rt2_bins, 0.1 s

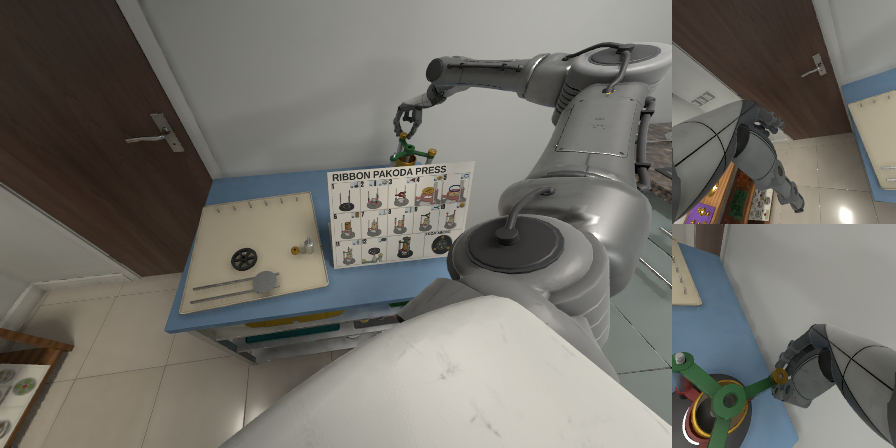R 605 -690 223, 0 0 -100, 98 18 0, 21, tips 16 32 134, 26 70 136, 7 69 135, -11 44 71. L 583 313 465, 0 0 -100, -100 0 0, 104, tips 9 10 133, 25 -112 135, 7 -113 135, -11 -113 131. Base. Head -35 50. Camera 118 -45 641, 52 -36 -77, -57 -82 0

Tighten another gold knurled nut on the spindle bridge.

0 128 128 128 128 128 102 244 128 128 128 128 127 128 128 128 128 128 128 128 128 128 128 128 128 128 0 128 128 128 128 128 128 128 128 128 128 128 128 128 128 128 128 128
